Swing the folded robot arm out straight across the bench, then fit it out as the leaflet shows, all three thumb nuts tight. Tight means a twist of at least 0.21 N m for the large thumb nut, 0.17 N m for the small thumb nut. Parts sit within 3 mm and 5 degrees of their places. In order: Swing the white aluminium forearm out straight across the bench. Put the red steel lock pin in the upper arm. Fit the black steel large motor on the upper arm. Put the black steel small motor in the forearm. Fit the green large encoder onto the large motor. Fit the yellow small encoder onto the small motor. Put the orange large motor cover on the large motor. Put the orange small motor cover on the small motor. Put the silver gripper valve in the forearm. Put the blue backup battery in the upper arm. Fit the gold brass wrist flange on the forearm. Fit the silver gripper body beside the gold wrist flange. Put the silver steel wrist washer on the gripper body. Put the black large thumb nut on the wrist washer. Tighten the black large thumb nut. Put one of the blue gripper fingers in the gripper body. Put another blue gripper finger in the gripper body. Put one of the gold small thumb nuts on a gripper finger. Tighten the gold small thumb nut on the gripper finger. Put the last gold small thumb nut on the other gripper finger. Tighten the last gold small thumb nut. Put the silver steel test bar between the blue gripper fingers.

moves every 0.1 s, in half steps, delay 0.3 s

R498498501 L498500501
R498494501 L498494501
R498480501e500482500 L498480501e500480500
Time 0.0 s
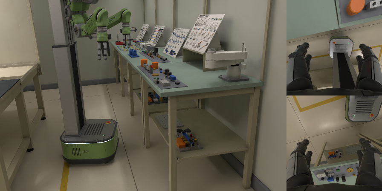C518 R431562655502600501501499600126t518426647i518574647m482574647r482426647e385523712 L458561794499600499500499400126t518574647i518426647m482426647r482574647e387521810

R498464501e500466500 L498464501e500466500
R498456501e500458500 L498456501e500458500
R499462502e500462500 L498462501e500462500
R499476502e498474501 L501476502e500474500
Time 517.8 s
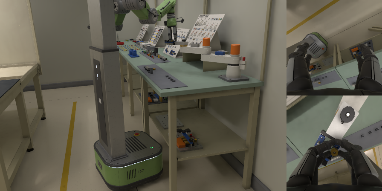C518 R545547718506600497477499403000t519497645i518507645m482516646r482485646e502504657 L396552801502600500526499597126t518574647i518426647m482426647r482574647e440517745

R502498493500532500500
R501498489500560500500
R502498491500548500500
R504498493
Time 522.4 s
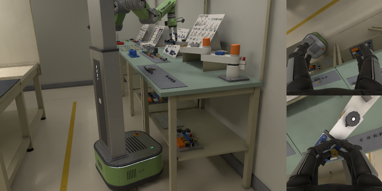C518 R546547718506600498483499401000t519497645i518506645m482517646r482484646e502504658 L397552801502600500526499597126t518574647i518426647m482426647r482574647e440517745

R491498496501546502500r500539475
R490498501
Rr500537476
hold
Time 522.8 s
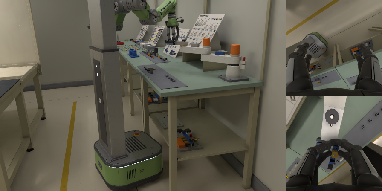C518 R547547716506600495437500422000t519497645i518506645m482516646r482487646e502506658 L397552801501600500526499597126t518574647i518426647m482426647r482574647e440517745

Ri500464473m500462476
Rt500515490i500475483m500471484r500527485
Rt500494499i500499497m500492496r500505497
Rt500479501i500517501m500508500r500489501
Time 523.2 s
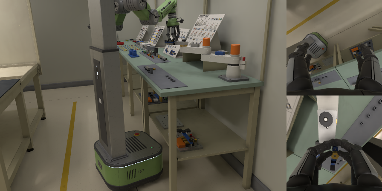C518 R547547716505600495435499424000t519497645i518506645m482516646r482487645e503505658 L397552801501600500526499597126t518574647i518426647m482426647r482574647e440517745

Rt500479502i500520502m500510501r500487501
Rm500510501r500487501
Rm500506501r500493501
Rm500502500r500498500
Rr500501500
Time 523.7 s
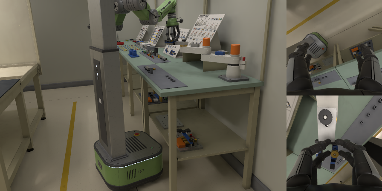C518 R545547717504600495435499424026t519477646i518520646m482523646r482477646e502505658 L396552801501600500526499597126t518574647i518426647m482426647r482574647e440517745

Rm500499500
R501496498
R498480499502500501500
R494464500503504503500
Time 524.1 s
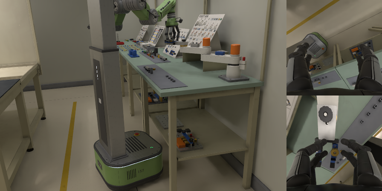C518 R545547717504600495435499424035t519474647i518525646m482526647r482473647e502505658 L396552801502600500526499597126t518574647i518426647m482426647r482574647e440517745

R485460504503516503500
R470468513504532505500
R455480519505554505500e495490504 Le500502500
R444490524505574503500e490498503
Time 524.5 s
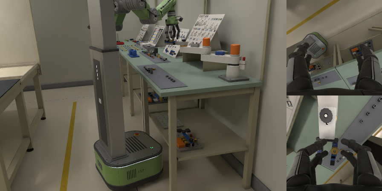C518 R544542717503600496433499425035t519474647i518525647m482526647r482474647e503502658 L397552801502600500526499597126t518574647i518426647m482426647r482574647e440517745

R435498529505584503500e488504501
R432502532505588503500e487506499
R432512530505588503500e488506501
R433520529502586501500e488508503
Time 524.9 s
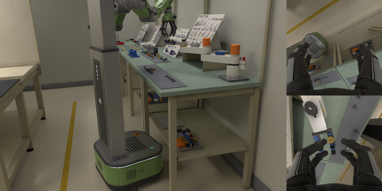C518 R535538723500600499408500461035t519474647i518525647m482526647r482474647e501501659 L397552801501600500526499597126t518574647i518426647m482426647r482574647e440517745

R443530525501578502500e490510503
R452538522501568502500e492514502
R463546517502558501500e494526502
R472554512502550499500
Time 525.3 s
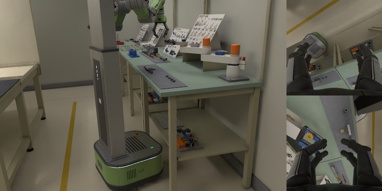C518 R521541731500600502403500523035t519474647i518525647m482526647r482474647e498503660 L396552801502600500526499597126t518574647i518426647m482426647r482574647e440517745

R484562509502542499500
R491564507502534501500
R499566502502524501500
R504564501502516499500
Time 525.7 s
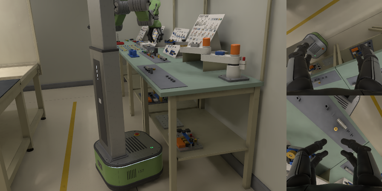C518 R515552735501600501420500560035t519474647i518525647m482526647r482474647e497510661 L396552801501600500526499597126t518574647i518426647m482426647r482574647e440517745

R508554500500510500500
R508542498
R505524496
hold
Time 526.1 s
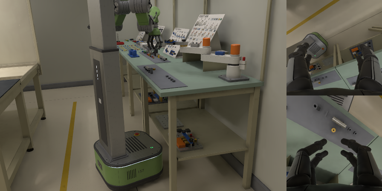C518 R515566736501600501431500572035t519474647i518525647m482526647r482474647e497516660 L396552801502600500526499597126t518574647i518426647m482426647r482574647e440517745

hold
hold
hold
R499520498
